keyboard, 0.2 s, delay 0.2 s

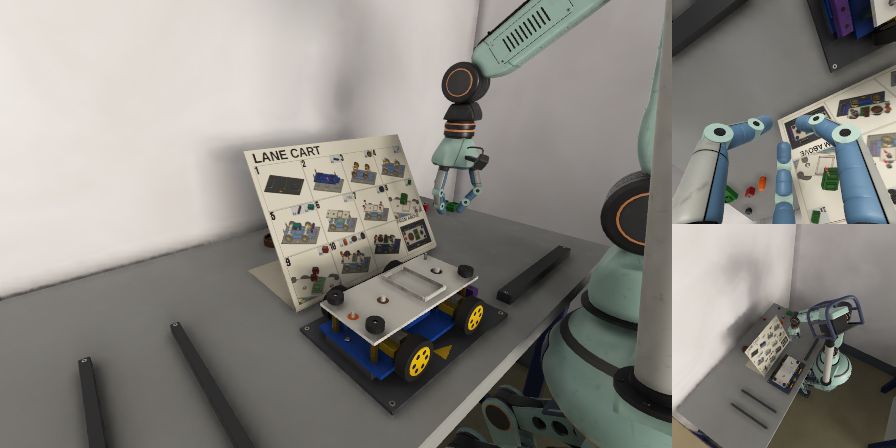R 250 231 700, -1 100 1, -95 -1 31, 31, tips 0 -24 146, 21 12 147, -20 12 147. Base. Camera 360, 0 37 93, 100 0 0

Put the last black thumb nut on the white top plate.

> d24 f3 w58 q7
